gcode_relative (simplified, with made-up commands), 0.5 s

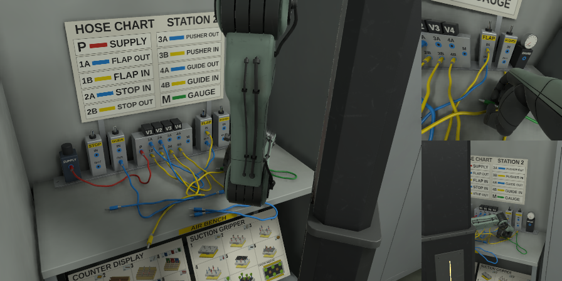R 260 -483 10, 40 12 -91, 30 -95 0, 5, tips 22 39 129, 24 73 131, 8 53 90, -14 48 80. Base. Camera -57 642 733, 28 -84 -46, -95 -32 0

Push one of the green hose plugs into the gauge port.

G91 G1 X0.0 Y0.0 Z0.0 A0.0 B0.0 C0.0 S0.0
M100 (thumb) -0.3 5.9 0.0
M100 (index) 0.5 -6.4 0.0
